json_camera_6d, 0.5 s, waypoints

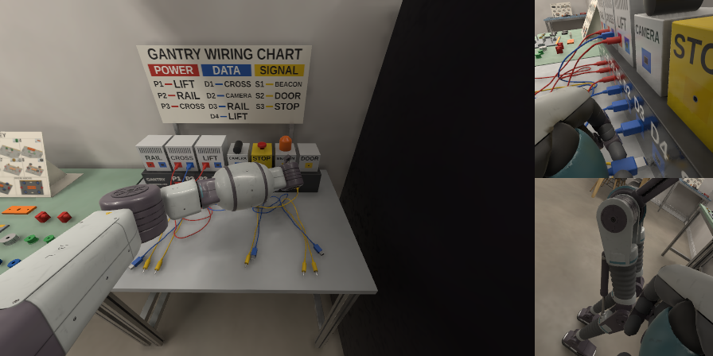R 471 611 177, 0 82 57, -100 -1 1, 12, tips 24 36 133, 26 81 136, 8 54 93. L -52 63 850, -7 43 90, 100 8 4, 3, tips 25 -40 133, 27 -72 136, 9 -56 78. Base. Head 0 37. Camera 606, 0 -80 -60
{"right": {"position": [0.471, 0.611, 0.177], "rotation": [-0.018, 0.572, -0.820, -1.000, -0.012, 0.013], "gripper": 0.012, "thumb": [0.024, 0.036, 0.133], "index": [0.026, 0.081, 0.136], "middle": [0.008, 0.054, 0.093]}, "left": {"position": [-0.052, 0.063, 0.850], "rotation": [0.054, -0.898, 0.436, 0.996, 0.077, 0.035], "gripper": 0.003, "thumb": [0.025, -0.040, 0.133], "index": [0.027, -0.072, 0.136], "middle": [0.009, -0.056, 0.078]}, "base": [0.000, 0.000, 0.000], "head": [0.000, 0.647]}

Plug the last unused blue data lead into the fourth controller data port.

{"right": {"position": [0.471, 0.611, 0.177], "rotation": [-0.018, 0.572, -0.820, -1.000, -0.012, 0.013], "gripper": 0.011, "thumb": [0.024, 0.035, 0.133], "index": [0.026, 0.079, 0.135], "middle": [0.008, 0.055, 0.093]}, "left": {"position": [-0.051, 0.055, 0.860], "rotation": [0.038, -0.907, 0.419, 0.997, 0.065, 0.051], "gripper": 0.000, "thumb": [0.026, -0.048, 0.130], "index": [0.029, -0.063, 0.131], "middle": [0.009, -0.056, 0.078]}, "base": [0.000, 0.000, 0.000], "head": [-0.003, 0.647]}
